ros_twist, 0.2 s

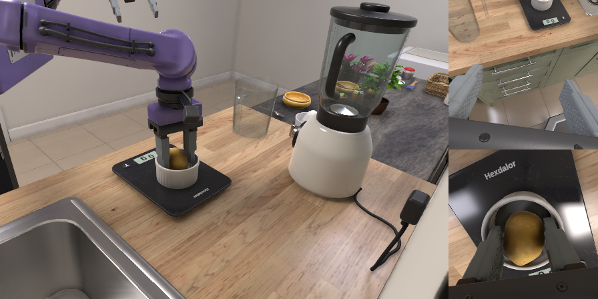R 570 -385 62, 4 -6 -100, -84 -54 -1, 48. L 428 46 270, 36 -67 -65, -92 -36 -13, 94. Camera 602 -951 429, 10 85 -51, 99 -6 9

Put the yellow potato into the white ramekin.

right_twist: {linear: {x: 0.000, y: 0.000, z: -0.006}, angular: {x: 0.00, y: 0.00, z: 0.00}}
right_gripper: {position: 0.063}
left_twist: {linear: {x: 0.000, y: 0.000, z: 0.000}, angular: {x: 0.00, y: 0.00, z: 0.00}}
left_gripper: {position: 0.094}
